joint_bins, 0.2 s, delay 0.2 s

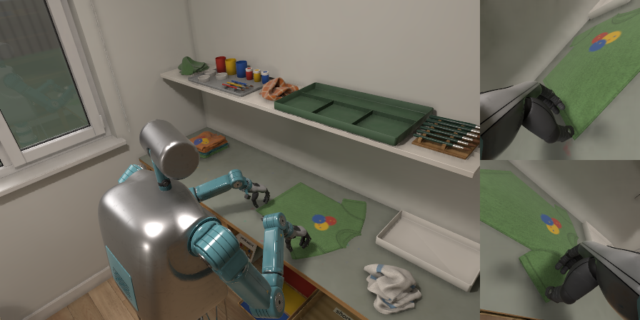R joints 22 16 -31 112 -6 -93 49, 480 -172 844, 0 0 -100, 95 -31 0, 38, tips 15 20 124, 21 73 125, 4 74 125. L joints 39 16 -35 89 15 -69 25, 582 132 844, 5 -1 -100, -98 18 -5, 36, tips 15 -21 124, 21 -72 125, 4 -73 125. Torso joints 318. Base. Camera -276 -783 1875, 54 66 -52, 73 -67 -9

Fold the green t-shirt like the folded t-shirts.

127 128 128 126 127 131 129 100 128 130 128 128 128 128 128 128 128 126 128 128 127 127 130 128 98 128 126 128 128 128 128 128 128 128 128 128 128 128
